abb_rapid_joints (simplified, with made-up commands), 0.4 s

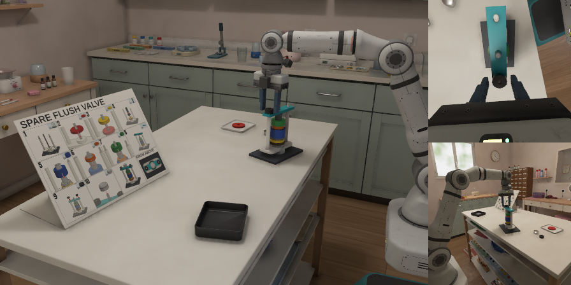R joints -4 19 72 0 89 -65, 597 40 187, 0 1 -100, -94 35 0, 45. Torso joints 245. Base. Camera 261 1426 597, 34 -87 -35, -93 -36 0
MoveAbsJ [-4.2,19.2,72.1,0.3,88.7,-65.1], v10, fine, tool0;
g_MoveTo 45.0;
Set_torso [245.3];
Set_base [0.0,0.0,0.0];

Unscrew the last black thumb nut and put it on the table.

MoveAbsJ [-4.0,19.0,72.3,0.7,88.3,-36.4], v10, fine, tool0;
